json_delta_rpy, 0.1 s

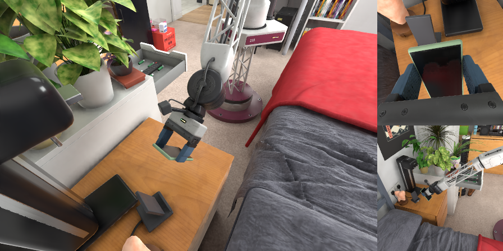R 880 -673 138, 44 -66 -61, -83 -55 0, 70. Camera 1154 -680 527, -66 14 -74, 23 97 -2

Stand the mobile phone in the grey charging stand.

{"arm": {"position": {"x": 10.9, "y": -6.2, "z": 0.5}, "rotation": {"roll": -2.2, "pitch": -1.4, "yaw": -1.3}, "grip": 0.63}}
